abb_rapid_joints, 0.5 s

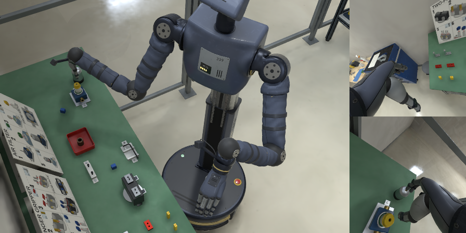R joints 27 11 80 95 -49 -81 40, 181 -694 144, 1 1 -100, -64 -77 -1, 66, tips 14 6 124, 24 87 125, 7 88 125, -10 41 63, -22 40 57. L joints 34 22 -19 114 20 -103 27, 554 199 304, 0 0 -100, -100 0 0, 96, tips 15 12 123, 21 -106 124, 4 -106 125, -13 -107 122, -28 -104 102. Torso joints 938. Base. Camera 1194 387 1658, -53 -27 -80, -48 88 2
T_ROB_R: MoveAbsJ [26.5,11.1,79.7,95.5,-49.3,-81.2,39.5], vmax, fine, tool0;
T_ROB_R: g_MoveTo 66.2;
T_ROB_R: Set_thumb [14.4,6.0,124.3];
T_ROB_R: Set_index [23.8,86.8,125.1];
T_ROB_R: Set_middle [6.7,87.7,125.4];
T_ROB_R: Set_ring [-9.8,40.6,62.9];
T_ROB_R: Set_little [-22.0,40.1,57.3];
T_ROB_L: MoveAbsJ [33.9,22.4,-19.4,114.1,20.5,-102.5,26.6], vmax, fine, tool0;
T_ROB_L: g_MoveTo 96.0;
T_ROB_L: Set_thumb [15.0,12.0,123.1];
T_ROB_L: Set_index [21.1,-105.7,124.2];
T_ROB_L: Set_middle [4.0,-106.2,125.3];
T_ROB_L: Set_ring [-12.6,-106.9,121.5];
T_ROB_L: Set_little [-28.2,-104.4,102.2];
Set_torso [938.3];
Set_base [0.0,0.0,0.0];

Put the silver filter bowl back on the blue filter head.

T_ROB_R: MoveAbsJ [5.0,16.9,88.1,94.9,1.9,-75.6,-10.2], vmax, fine, tool0;
T_ROB_R: g_MoveTo 66.4;
T_ROB_R: Set_thumb [14.3,6.3,124.2];
T_ROB_R: Set_index [23.7,86.2,125.0];
T_ROB_R: Set_middle [6.7,87.3,125.0];
T_ROB_R: Set_ring [-9.8,40.5,65.7];
T_ROB_R: Set_little [-20.9,39.8,59.2];
T_ROB_L: MoveAbsJ [33.9,22.4,-19.4,113.9,20.5,-102.3,26.5], vmax, fine, tool0;
